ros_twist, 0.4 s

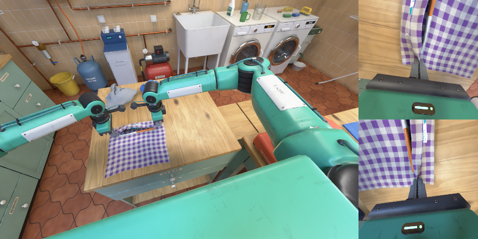R 572 -36 852, 0 0 -100, 100 0 0, 2. L 572 192 851, 0 0 -100, -100 0 0, 2. Base. Camera 129 -20 1429, 59 -17 -78, -28 -96 0

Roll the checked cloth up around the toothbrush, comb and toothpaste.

right_twist: {linear: {x: -0.033, y: -0.002, z: 0.018}, angular: {x: 0.01, y: -0.15, z: 0.00}}
right_gripper: {position: 0.003}
left_twist: {linear: {x: -0.034, y: 0.004, z: 0.017}, angular: {x: 0.00, y: -0.14, z: 0.00}}
left_gripper: {position: 0.003}
cmd_vel: {linear: {x: 0.000, y: 0.000}, angular: {z: 0.000}}
